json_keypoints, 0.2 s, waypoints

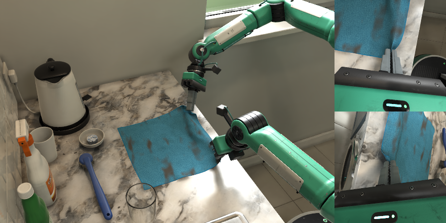R 542 -501 955, 42 59 -69, 68 31 67, 3. L 556 -254 954, 7 -44 -89, -100 0 -8, 3. Camera 963 336 1697, -28 -72 -63, -93 37 0
{"right": {"points": [491.8, -571.8, 1037.9, 534.0, -504.7, 947.2, 549.4, -497.8, 962.3]}, "left": {"points": [546.9, -200.4, 1061.1, 544.7, -253.7, 953.0, 567.2, -253.8, 954.9]}}

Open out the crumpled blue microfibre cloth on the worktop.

{"right": {"points": [488.7, -572.8, 1031.5, 531.1, -504.8, 941.7, 544.7, -498.6, 955.0]}, "left": {"points": [547.7, -200.9, 1053.9, 543.4, -253.2, 945.5, 563.3, -253.2, 946.6]}}
